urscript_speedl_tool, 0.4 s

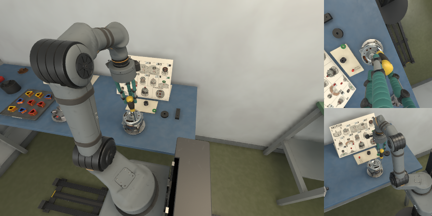R -155 511 498, 1 100 1, 10 0 -100, 37. Base. Camera 816, 0 76 65, 100 0 0

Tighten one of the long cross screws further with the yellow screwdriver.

speedl(in_tool([-0.088, -0.030, -0.022, 0.00, 0.01, -1.97]), a=5)
rq_move(224)
set_base([0.000, 0.000, 0.000])
